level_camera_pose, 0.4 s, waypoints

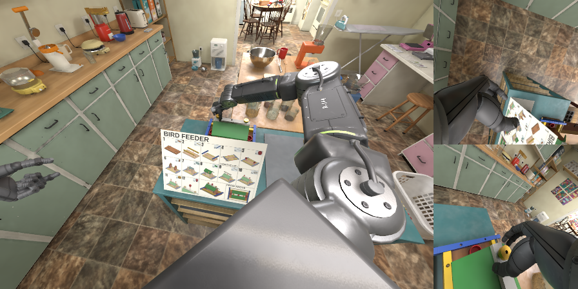R 6 516 592, 1 100 -1, -43 1 90, 42, tips 13 12 104, 20 67 105, 5 67 106, -8 34 56, -18 33 50. L -424 329 178, 60 40 69, 32 -91 25, 25, tips 13 -13 105, 13 -66 106, 6 -37 62, -8 -34 56, -18 -33 50. Base. Head -35 52. Camera 685, 0 79 61, 100 0 0
R501629398501600499457501590042t500500500i500500500m500500500r500500500l500500500 L394582294560540569532409525025t500500500i500500500m500500500r500500500l500500500 B500500500 E500500

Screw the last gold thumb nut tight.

R502629398501600500410501544042 Lr500500499 E501500
